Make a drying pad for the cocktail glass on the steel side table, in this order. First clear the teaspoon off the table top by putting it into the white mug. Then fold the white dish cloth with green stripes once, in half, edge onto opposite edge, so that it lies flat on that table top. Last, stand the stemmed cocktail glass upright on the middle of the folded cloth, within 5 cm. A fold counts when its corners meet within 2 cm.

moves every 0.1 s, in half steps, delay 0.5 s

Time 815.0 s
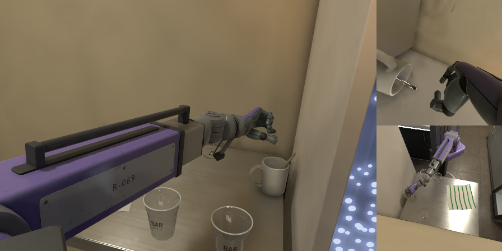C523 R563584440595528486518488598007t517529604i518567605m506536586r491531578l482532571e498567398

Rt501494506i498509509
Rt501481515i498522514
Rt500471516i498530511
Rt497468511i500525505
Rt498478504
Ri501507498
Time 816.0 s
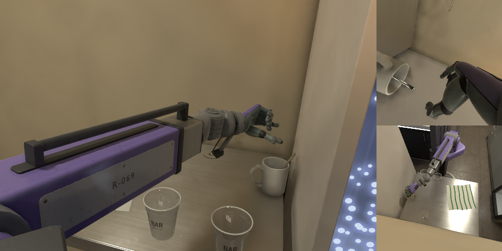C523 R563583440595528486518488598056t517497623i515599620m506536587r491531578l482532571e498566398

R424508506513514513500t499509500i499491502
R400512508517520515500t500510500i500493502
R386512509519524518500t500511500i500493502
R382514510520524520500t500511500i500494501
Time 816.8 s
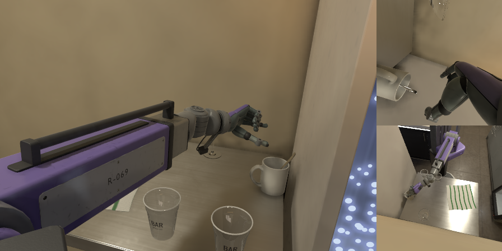C523 R549585441591537480528481594048t515501622i515593621m506537587r491531578l482532571e483566402

R380514509520524523500t500504500
R380516509519526521500t500501500i500492500m500499499r500500499l501500499
R382516507520526520500t500495500i500499500m500500501r499500500l501500500
R382516510520524520500t500498500m500500501r499500500
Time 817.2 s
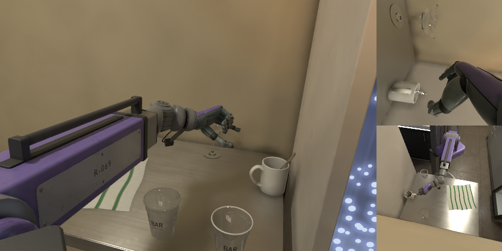C523 R523589442581552473546473584030t515514622i515582623m506537587r491531578l482532571e465565407

R380514509521524521500t500502500m500500501r500500501
R380514509520524523500t501511498i501490499m500499498r500499498l501500499
R382514507520526523500t500501500i500501500m500500499r501500500l500501500
R384516506519524521500t499500500i500502500
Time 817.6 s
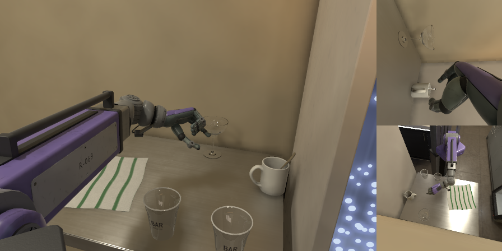C523 R503592444570565469560470574023t515517622i515575623m506536586r491531578l482532570e448563412

R384516506520524520500t499497501i499506501
R384516506521524521500i499503500m500500501
R382516507520526523500r499500500
R382516507520524523500
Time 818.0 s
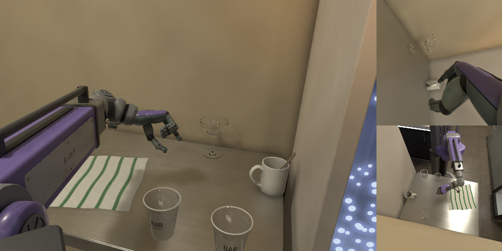C523 R481596445556577470574469559018t516520621i516571623m506536586r491531578l482532570e432561417

R382516507520524523500
R382516507521524521500
R384516506520524523500
R384516506520524523500
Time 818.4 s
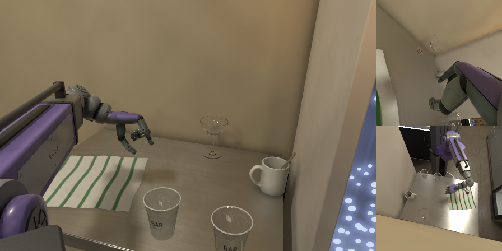C523 R458599446541587474586472543024t515518622i515577623m506536587r492531578l482533570e417560420

R382516505520524523500
R382516505520524520500
R385518505520524520500
R391518506519522521500
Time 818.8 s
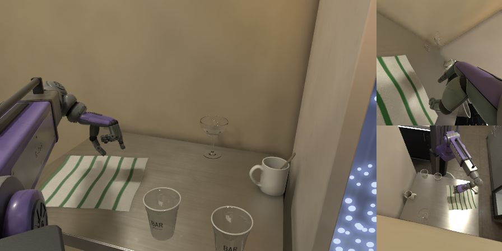C523 R435603448525595481595480526024t515518622i515577623m506536587r491531578l481533570e402559423

R411526505516518518500
R441536502510512513500
R470538500506506508500
hold
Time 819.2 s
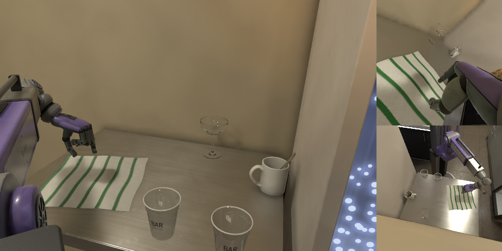C523 R413606449511599491599490509024t515518622i515577623m506536587r491531578l481533570e387558424

R497506500
hold
hold
hold
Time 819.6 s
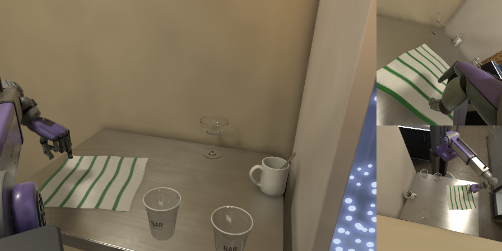C523 R397613450501600500600499497024t515518622i515577623m506536587r491531578l481533570e379562425

hold
R504498499
hold
R504498499
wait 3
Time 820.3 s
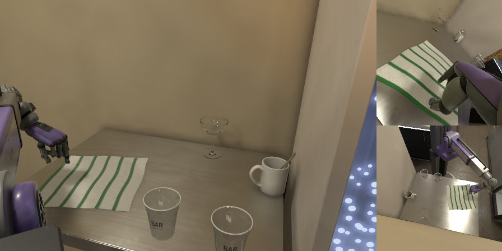C523 R396614450500600500600500497024t515518622i515577623m506536587r491531578l481533570e379562424

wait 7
R505520496501502504500
R510540493499502508500
R510554493499502508500
R508554494499502506500
R505548496
R503536498500500503500
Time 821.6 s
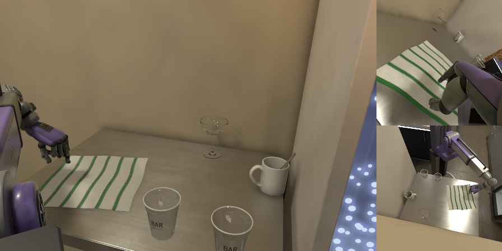C523 R397614450500600500600500497024t515518622i515577623m506536587r491531578l481533570e380563424

R502518499
R502506499
hold
hold
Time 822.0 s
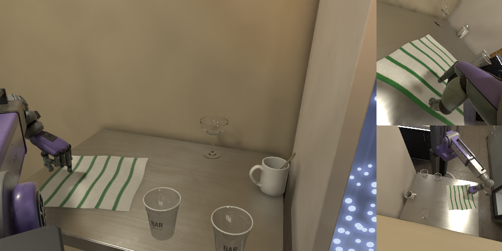C523 R398624449496600500600504496024t515518622i515577623m506536587r491531578l481533570e382571424

hold
hold
R502500499
R502502499
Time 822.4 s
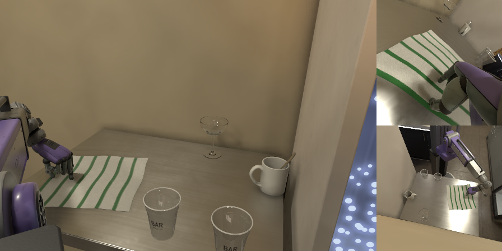C523 R398628449495600500600505496024t515518622i515577623m506536587r491531578l481533570e383573424

R502504499
R502504499
hold
Ri500500499
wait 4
R500504500502500499500
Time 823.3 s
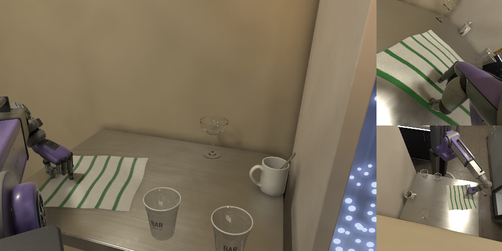C523 R398628449495600500600505496024t515518622i515577623m506536587r491531578l481533570e383573424

R500504500501500494500
hold
R500502500
Rt501500500i500500501
hold
